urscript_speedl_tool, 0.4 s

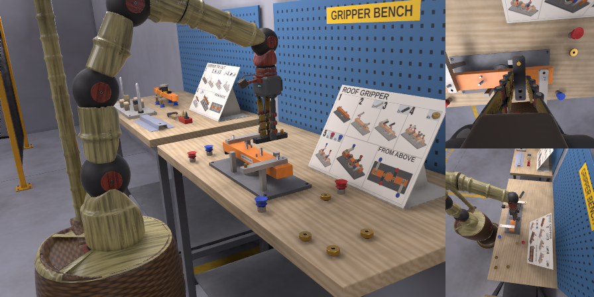R 118 359 1322, 1 100 -1, 40 -1 -92, 27. Base. Camera 521, -2 29 96, 100 8 0

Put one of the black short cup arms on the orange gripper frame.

speedl(in_tool([0.013, -0.055, 0.031, 0.00, -0.01, -0.07]), a=5)
rq_move(225)
set_base([0.000, 0.000, 0.000])
